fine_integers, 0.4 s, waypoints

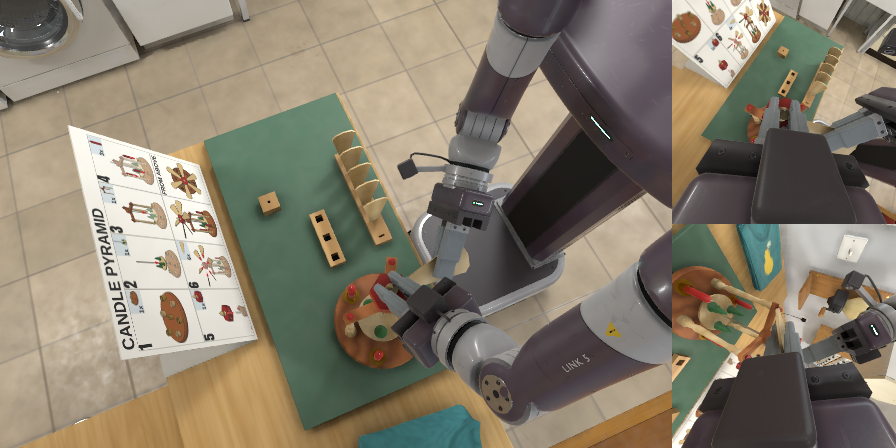R 423 150 265, 56 69 -46, -4 57 82, 7. L 508 153 298, 24 -73 -64, -95 -32 0, 16. Camera 610 260 932, -10 -33 -94, -92 39 -4
42259,15035,26488,3211,22791,12087,664,50803,15265,29783,20103,-14389,9315,1621

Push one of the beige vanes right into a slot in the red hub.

42781,15145,26471,3211,22788,12079,50,50804,15250,29741,20118,-14410,9306,128
